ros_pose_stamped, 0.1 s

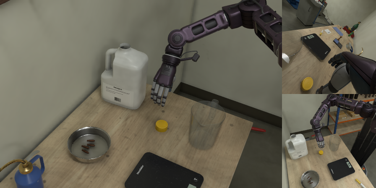R 332 -444 162, 0 0 -100, 64 76 0, 72, tips 13 -3 104, 18 82 105, 3 82 105, -10 82 102, -24 83 89. Camera 730 388 934, -26 -72 -64, -95 30 6
pose: {position: {x: 0.3322, y: -0.4441, z: 0.1622}, orientation: {x: -0.343, y: -0.939, z: 0.000, w: 0.002}}
gripper: {position: 0.0717}
thumb: {thumb_x: 0.0126, thumb_y: -0.0025, thumb_z: 0.1045}
index: {index_x: 0.0177, index_y: 0.0819, index_z: 0.1052}
middle: {middle_x: 0.0034, middle_y: 0.0817, middle_z: 0.1052}
ring: {ring_x: -0.0104, ring_y: 0.0823, ring_z: 0.1022}
little: {little_x: -0.0238, little_y: 0.0827, little_z: 0.0886}

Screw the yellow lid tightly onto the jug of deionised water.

pose: {position: {x: 0.3322, y: -0.4444, z: 0.1573}, orientation: {x: -0.343, y: -0.939, z: 0.000, w: 0.002}}
gripper: {position: 0.0722}
thumb: {thumb_x: 0.0127, thumb_y: -0.0028, thumb_z: 0.1044}
index: {index_x: 0.0176, index_y: 0.0821, index_z: 0.1052}
middle: {middle_x: 0.0034, middle_y: 0.0819, middle_z: 0.1052}
ring: {ring_x: -0.0105, ring_y: 0.0817, ring_z: 0.1022}
little: {little_x: -0.0238, little_y: 0.0828, little_z: 0.0890}
